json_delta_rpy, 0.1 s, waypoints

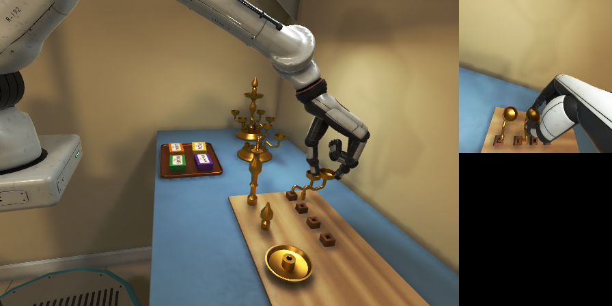R 802 -218 118, -4 0 -100, 90 -44 -3, 17, tips 22 38 176, 22 91 178, 9 62 99, -14 57 88, -30 56 80. Base. Camera 393 -678 392, 29 87 -39, 95 -30 5

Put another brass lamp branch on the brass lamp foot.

{"arm": {"position": {"x": -3.3, "y": 42.8, "z": 24.2}, "rotation": {"roll": -0.2, "pitch": 1.3, "yaw": 12.8}, "grip": 0.02, "thumb": {"thumb_x": 1.9, "thumb_y": 22.2, "thumb_z": -5.7}, "index": {"index_x": 2.8, "index_y": -20.1, "index_z": -6.0}, "middle": {"middle_x": 0.1, "middle_y": -0.1, "middle_z": -6.8}, "ring": {"ring_x": -0.5, "ring_y": 1.0, "ring_z": -6.7}, "little": {"little_x": 0.0, "little_y": 1.5, "little_z": -5.3}}, "base": {"forward": 0.0, "left": 0.1, "turn_left": 0.0}}
